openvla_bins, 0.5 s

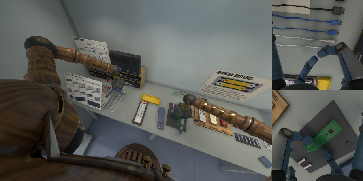R 403 243 838, 13 64 76, -95 -13 27, 42, tips 0 -32 162, 144 0 159, 0 30 161, -142 0 161. L -167 15 954, 0 62 78, -50 -68 54, 7, tips 0 13 163, 146 0 158, 0 -13 163, -146 0 158. Base. Head 20 52. Camera 838, 0 -62 -79

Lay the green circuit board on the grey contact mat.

128 135 136 129 127 128 38 128 131 127 125 128 130 128 126 127 133 128 132 128 128 128 128 128 128 9 128 128 128 128 128 128 128 128 128 128 128 128 128 128 128 128 128
